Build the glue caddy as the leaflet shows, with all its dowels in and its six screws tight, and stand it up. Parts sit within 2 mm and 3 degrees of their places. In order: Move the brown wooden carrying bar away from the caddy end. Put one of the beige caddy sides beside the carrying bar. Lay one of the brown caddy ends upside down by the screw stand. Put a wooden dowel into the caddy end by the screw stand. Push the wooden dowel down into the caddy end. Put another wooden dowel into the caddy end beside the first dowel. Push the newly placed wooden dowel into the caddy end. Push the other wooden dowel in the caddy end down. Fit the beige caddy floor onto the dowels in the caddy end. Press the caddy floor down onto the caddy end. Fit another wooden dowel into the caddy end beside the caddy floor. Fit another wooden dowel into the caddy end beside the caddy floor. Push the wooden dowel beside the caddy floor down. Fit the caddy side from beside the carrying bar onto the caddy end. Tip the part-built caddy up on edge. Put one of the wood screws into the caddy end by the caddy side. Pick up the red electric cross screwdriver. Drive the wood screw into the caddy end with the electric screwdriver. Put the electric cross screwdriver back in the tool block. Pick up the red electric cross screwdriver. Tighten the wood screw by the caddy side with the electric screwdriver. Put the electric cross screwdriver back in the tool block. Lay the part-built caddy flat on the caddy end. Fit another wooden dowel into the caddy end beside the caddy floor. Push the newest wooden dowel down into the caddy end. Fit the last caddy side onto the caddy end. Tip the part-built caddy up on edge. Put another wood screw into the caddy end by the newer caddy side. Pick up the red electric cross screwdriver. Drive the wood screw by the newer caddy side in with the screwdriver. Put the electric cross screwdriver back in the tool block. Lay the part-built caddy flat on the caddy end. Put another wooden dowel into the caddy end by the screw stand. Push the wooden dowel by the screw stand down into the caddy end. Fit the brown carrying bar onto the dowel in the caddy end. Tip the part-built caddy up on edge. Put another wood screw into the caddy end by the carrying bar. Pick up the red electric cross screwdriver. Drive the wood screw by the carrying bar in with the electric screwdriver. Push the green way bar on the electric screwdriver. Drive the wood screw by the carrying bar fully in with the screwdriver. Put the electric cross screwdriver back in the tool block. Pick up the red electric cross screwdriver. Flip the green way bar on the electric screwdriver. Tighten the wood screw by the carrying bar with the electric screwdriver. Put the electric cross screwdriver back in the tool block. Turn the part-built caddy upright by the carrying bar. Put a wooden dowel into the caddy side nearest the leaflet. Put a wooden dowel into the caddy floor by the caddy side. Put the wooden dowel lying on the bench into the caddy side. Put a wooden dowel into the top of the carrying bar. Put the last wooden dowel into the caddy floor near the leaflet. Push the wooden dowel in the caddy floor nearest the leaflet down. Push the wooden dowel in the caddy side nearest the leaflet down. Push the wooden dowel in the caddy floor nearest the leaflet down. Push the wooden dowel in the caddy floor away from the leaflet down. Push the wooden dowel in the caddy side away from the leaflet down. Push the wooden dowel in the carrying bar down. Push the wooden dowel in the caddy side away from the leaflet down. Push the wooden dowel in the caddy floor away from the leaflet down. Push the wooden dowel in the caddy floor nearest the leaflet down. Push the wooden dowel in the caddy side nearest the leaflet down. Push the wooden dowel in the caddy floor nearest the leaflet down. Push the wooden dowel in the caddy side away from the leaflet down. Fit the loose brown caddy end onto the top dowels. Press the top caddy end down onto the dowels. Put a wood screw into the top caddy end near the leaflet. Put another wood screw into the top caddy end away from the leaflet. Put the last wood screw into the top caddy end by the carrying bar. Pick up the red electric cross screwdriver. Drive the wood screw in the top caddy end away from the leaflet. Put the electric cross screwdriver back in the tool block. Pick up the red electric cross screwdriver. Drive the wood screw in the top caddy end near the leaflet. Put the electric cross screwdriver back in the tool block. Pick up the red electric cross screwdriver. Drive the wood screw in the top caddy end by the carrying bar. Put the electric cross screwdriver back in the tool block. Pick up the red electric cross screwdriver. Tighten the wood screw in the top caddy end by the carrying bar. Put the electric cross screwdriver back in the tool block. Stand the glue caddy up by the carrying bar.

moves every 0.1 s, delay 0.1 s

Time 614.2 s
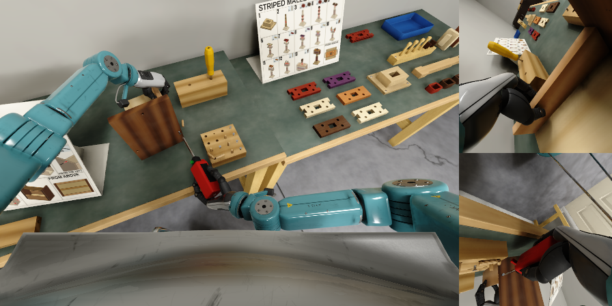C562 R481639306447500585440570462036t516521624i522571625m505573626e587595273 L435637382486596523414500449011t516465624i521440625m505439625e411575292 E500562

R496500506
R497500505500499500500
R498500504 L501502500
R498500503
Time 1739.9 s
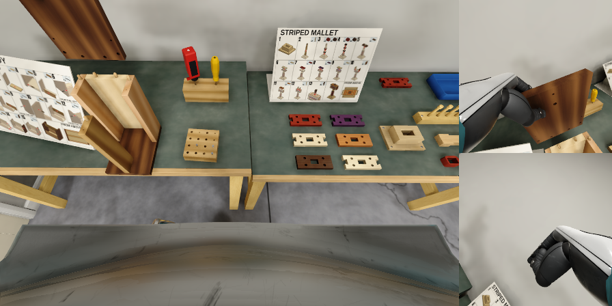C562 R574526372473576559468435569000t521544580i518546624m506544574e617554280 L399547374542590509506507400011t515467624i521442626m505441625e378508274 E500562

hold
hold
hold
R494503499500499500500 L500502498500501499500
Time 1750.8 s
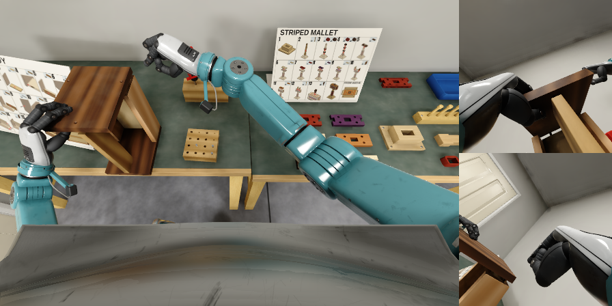C562 R450578357416547528456412515000t521544580i518546624m506544574e548583289 L400593330545503589503600495011t515469624i521443625m503441626e419603233 E500562

L501501500i498531483m501513494
L502502500
hold
L501503500
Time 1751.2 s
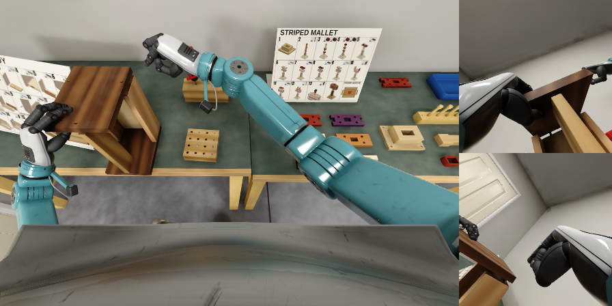C562 R450578357416547528456412515000t521544580i518546624m506544574e548583289 L400594330545503590504600495011t514468624i521443625m503441626e419603233 E500562

L501503501
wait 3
L501501500
L500500500499500500500t505463483i499525488m501511496
Lt502486496i500509497m501504499
Lt500501500i500499500m500499500
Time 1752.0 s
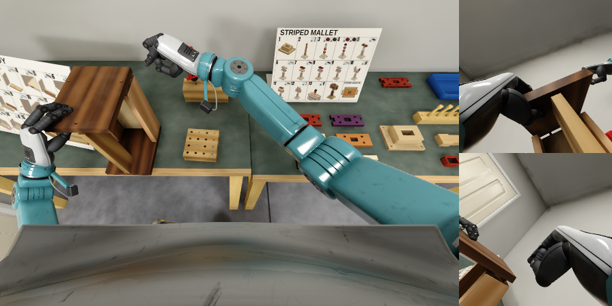C562 R450578357416547528456412515000t521544580i518546624m506544574e548583289 L400594330545502589504600495011t514468624i520443625m503441626e419603233 E500562

Li500498500
Lt500501500i500498500m500498500
Lt500501500i500498500m500498500
Lt500504499i500495499m500495499
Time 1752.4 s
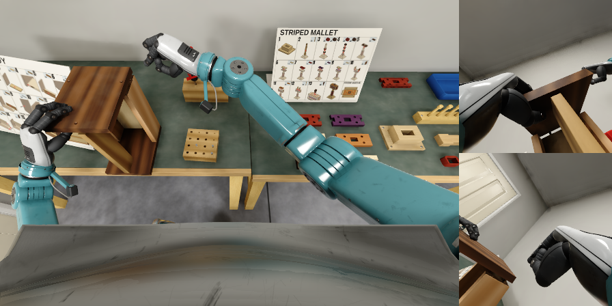C562 R450578357416547528456412515000t521544580i518546624m506544574e547583289 L400594330545503589504600495017t514471624i521440626m503438626e419603233 E500562

Lt501502500
Lt501500500i500497500m501498499
Lm501500500
Lt500503500i500496500m501496500
Lt500507500i500493500m500493500
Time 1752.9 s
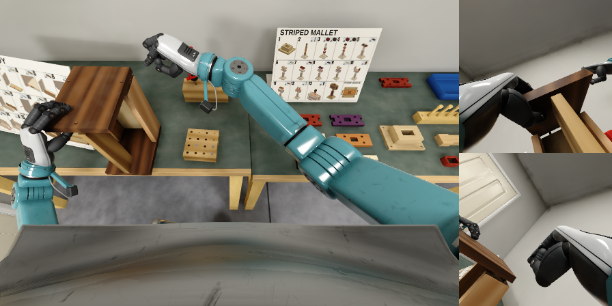C562 R450578357416547528456412515000t521544580i518546624m506544574e547583289 L400594330545503589504600495023t515472624i521435625m504435625e419603233 E500562

Lt500506500
hold
hold
hold
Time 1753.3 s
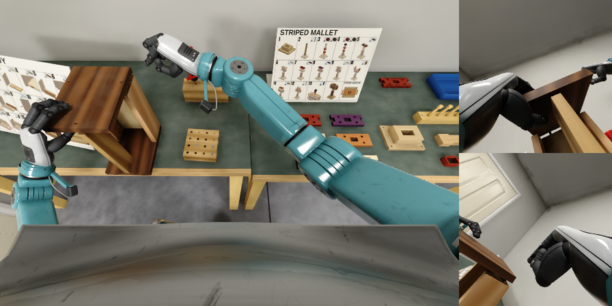C562 R450578357416547528456412515000t521544580i518546624m506544574e547583289 L400594330545503589504600495036t515479624i521428625m504428625e419603233 E500562

Lt500502500i500497500m500498500
Lt500506500i500494500m500494500
Lm500495500
hold
hold
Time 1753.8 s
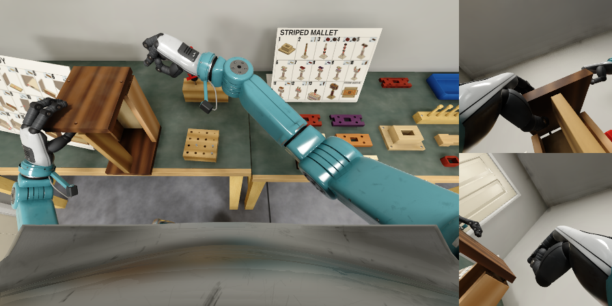C562 R450578357416547528456412515000t521544580i518546624m506544574e547583289 L400594330545503589504600495046t514483624i521423625m504423625e419603233 E500562

hold
Lt501502500i500499500m500498500
L498500496
L496500492
L495500490
L494500488
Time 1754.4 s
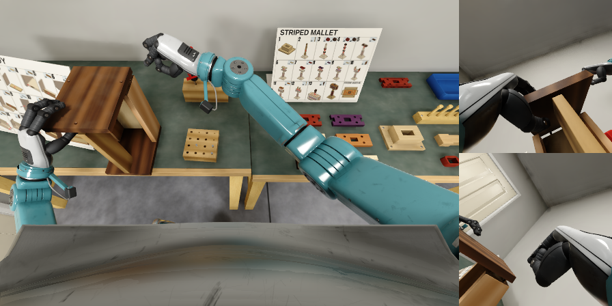C562 R450578357416547528456412515000t521544580i518546624m506544574e547583289 L399594327545503589504600495050t515486624i521421625m504421625e419603231 E500562

L492500485
L491500481
L489500479
L489500478e502500491
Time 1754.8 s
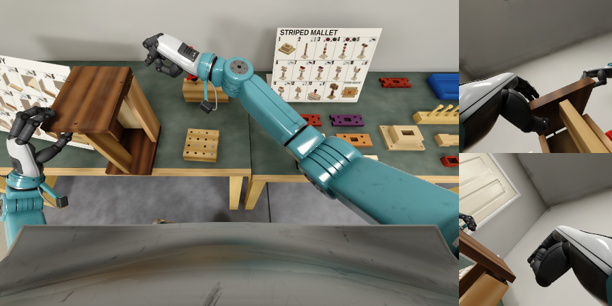C562 R450578357416547528456412515000t521544580i518546624m506544574e547583289 L396594321545503589504600495050t515486624i521421625m504421625e418603228 E500562

L489500478
L490499478t500499500
L491495480t500494500i500503500m500502500
L493491483t500497500i500502500
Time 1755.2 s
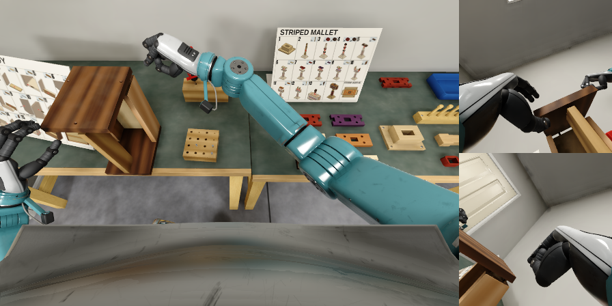C562 R450577357416547528456412515000t521544580i518546624m506544574e547583289 L391593312545503589504600495050t515486624i521421625m504421625e418602223 E500562

L495485487t500495500i500505500m500505500
R500500500 L496481491t500495500m500502500
L496482493t501479495i500514497m500507498
L497486494t500498500i500504500m500504500
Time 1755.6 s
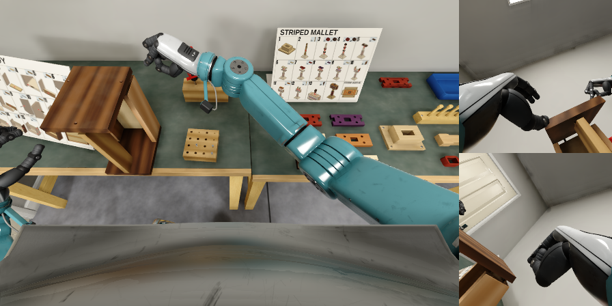C562 R450577357416547528456412515000t521544580i518546624m506544574e548583289 L389587306545503589503600495038t516479624i521427625m504425625e418601218 E500562

L497490496t499501501m500504501
L498493497t500500501i500500501m500501500
Lt500502501i500499500m500501500
L500499500m500501500
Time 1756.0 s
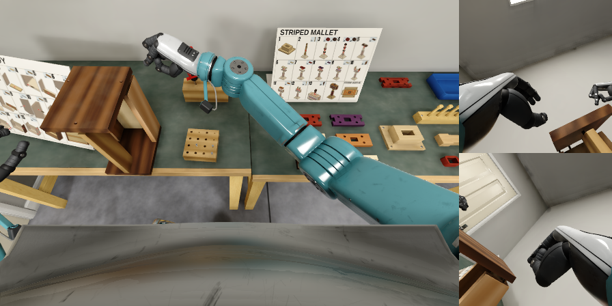C562 R450577357416547528456412515000t521544580i518546624m506544574e548583289 L388583304545503589504600495029t515474624i521431625m504429625e417600217 E500562

hold
hold
Lt500501500
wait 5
R502500500 B500501500
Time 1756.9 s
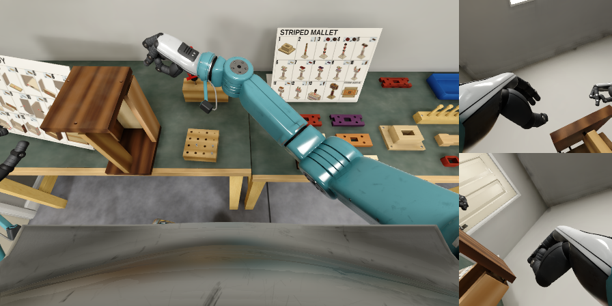C562 R450577357416547528456412515000t521544580i518546624m506544574e548583289 L388582304545503589504600495031t515476624i521430625m504430625e417600217 E500562

R503500500 B501502501
R504500499 B502503502
R505500499 B502504502
R507501499 B502504502
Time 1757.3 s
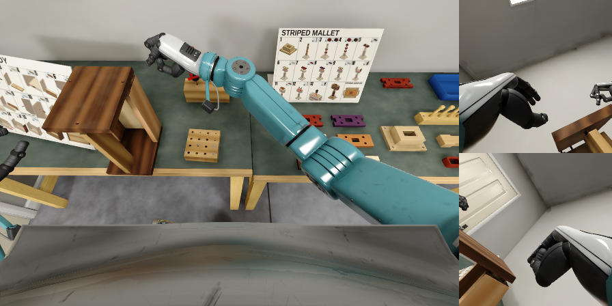C562 R451577356416547528456412515000t521544580i518546624m506544574e549583289 L387582304545503589504600495031t515476624i521430625m504430625e417600217 E500562

R508500498500501500500 B502505502
R509500498 L500500500 B503506503
R510500498 B503507504
R511500497500501500500 B504508504
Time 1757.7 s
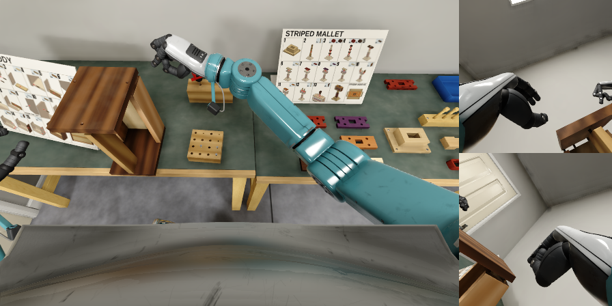C563 R457581355416547529456412516000t521544580i518546624m506544574e554589287 L388587304545503589504600495031t515476624i521430625m504430625e418604217 E500562

R513500497 B504509504
R513500496 B504509504
R515500497500501500500 B504510505
R516500496 B505510506
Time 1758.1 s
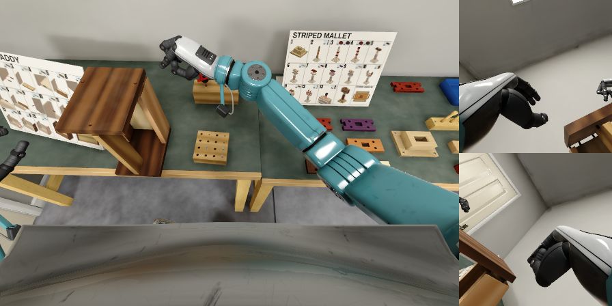C561 R461580355417547529456412516000t521544580i518546624m506544574e559590287 L387585304544503590504600495031t515476624i521430625m504430625e417603217 E500562

R516500496500501500500 B506511506
R517500496 B506512506
R518500495500501500500 B506513506
R519500494e519502493 B506513506
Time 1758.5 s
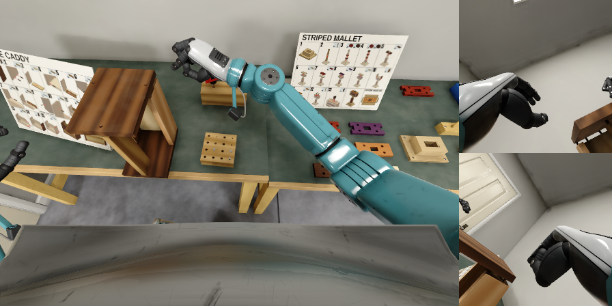C562 R469581352417547530456412516000t521544580i518546624m506544574e567592285 L388586303543503590504600495031t515476624i521430625m504430625e419604216 E500562

R520500494500501500500e520502493 B506513506
R521500495500501501500e519502492 B506513507
R521501495500502501500e518503491 B506514507
R521500494 B507515507
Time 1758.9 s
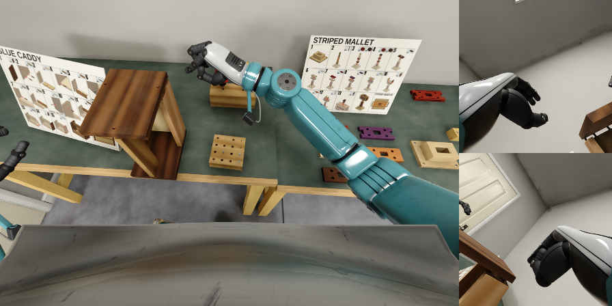C562 R480581351417546532457411517000t521544580i518546624m506544574e578593282 L392586304544503590504600495031t515476624i521430625m504430625e423604217 E500562

R521500493500501500500 B507515507
R521500494500501500500 B507515508
R522500494500501500500 L500500500 B507515508
R522500493500501500500 B507515508
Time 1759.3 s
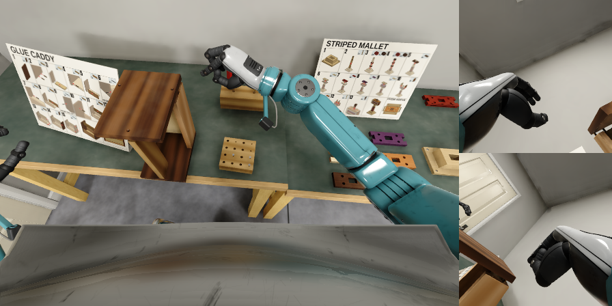C562 R485580348418547534457411518000t521544580i518546624m506544574e581593277 L386585304544503590504600495031t515476624i521430625m504430625e416603217 E500562

R522500493500502500500 B507515507
R522500492 B507515507
R522500493500501500500 B507515508
R521500493500501500500 B507515508
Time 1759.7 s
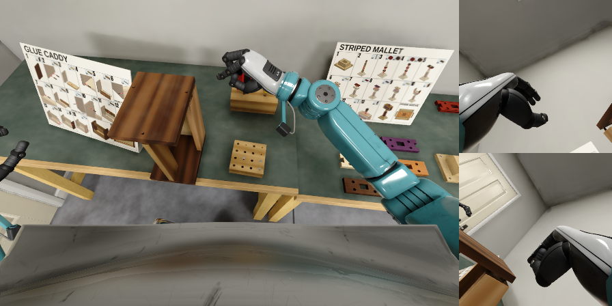C562 R497579348419547536458412519000t521544580i518546624m506544574e589593273 L387585308545503589504600495031t515476624i521430625m504430625e417602220 E500562

R521500493500501500500 B507515507
R521500493500501500500e516498486 B507515507
R521501492500502500500e515497486 B507514507
R520500493e513498485 B507514507
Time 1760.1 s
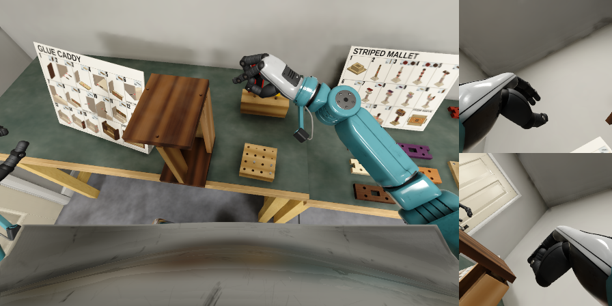C562 R505583340420547538458412520000t521544580i518546624m506544574e596596263 L387588303544503590504600495031t515476624i521430625m504430625e417606216 E500562

R519500493500501500500e511499486 B506514507
R519500493500501500500e511499486 B506513507
R518500493500501500500e510499486 B506512507
R518500493500501500500e509499487 B506512506
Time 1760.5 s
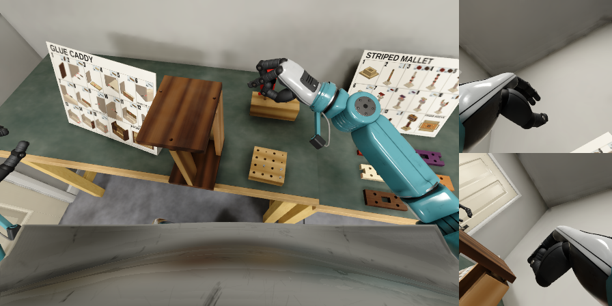C562 R511578338421547539458412521000t521544580i518546624m506544574e599591259 L385584303544503590504600495031t515476624i521430625m504430625e416601216 E500562

R517500494500501500500e508499487 B506512506
R515500494e508498488 B505511505
R514500494500501500500e507498488 B505510505
R514500494e506498488 B505510505
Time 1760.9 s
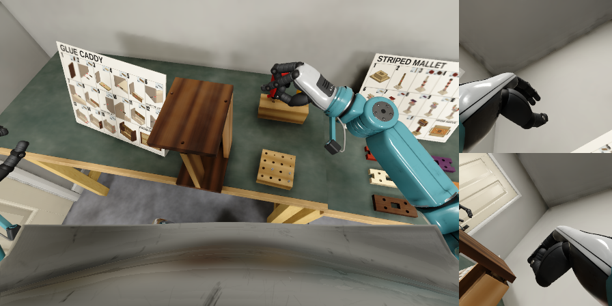C563 R517579337421547540458412521000t521544580i518546624m506544574e602591255 L384584304544503590504600495031t515476624i521430625m504430625e415602217 E500562

R513500495500501500500e505498489 B504509505
R511501496e505499490 B504509504
R511500495e504499491 B504508504
R510500496e504499492 B503507503
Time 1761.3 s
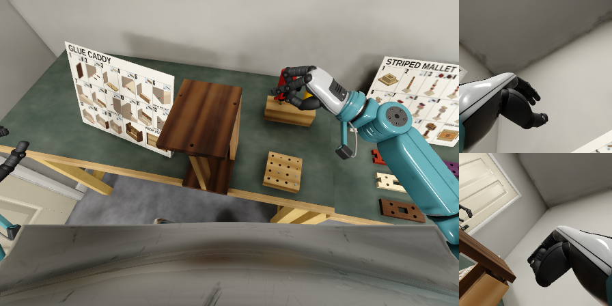C562 R525581333422547541458412522000t521544580i518546624m506544574e606591249 L386586303544503590504600495031t515476624i521430625m504430625e417603216 E500562

R509500497500501500500e504498493 B502506503
R507500497 B502505503
R505500497 B502504502
R504501498 B502503501
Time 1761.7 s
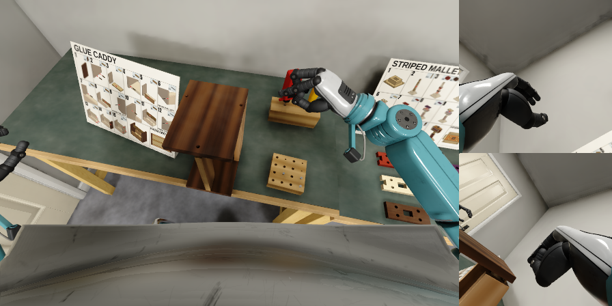C562 R531581331423547543459412523000t521544580i518546624m506544574e609591244 L388586303545503589504600495031t515476624i521430625m504430625e418604216 E500562

R504500499 B501502501
B501502501
R501500499
hold
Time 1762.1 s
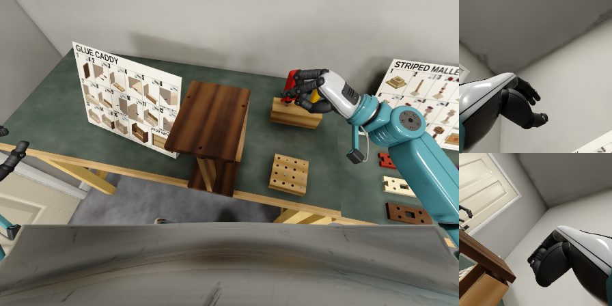C562 R529580328423547543459412523000t521544580i518546624m506544574e607590241 L386585301545503589504600495031t515476624i521430625m504430625e415603214 E500562

hold
R501500500
hold
hold
R498499502498502498500 L500494503499501503500t500499500m500501500e499500503
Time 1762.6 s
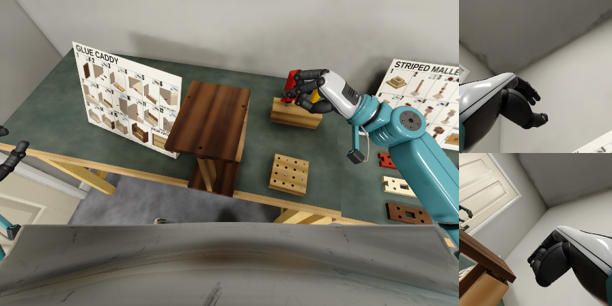C563 R534579329422547542459412523000t521544580i518546624m506544574e612589243 L391584302545503590504600495031t515476624i521430625m504430625e421601215 E500562

R495498504495503496500 L501487505497502505500t500494499i500502500m500502500e496500506
R492498507493505494500 L502480509495503508500t502479494i500512497m500507498e488497503
R492498507492507493500 L503477512494504510500t500497500i500503500m500503500
R495498504495505495500e517477513 L503484508496503507500t501491498i500505499m500504499
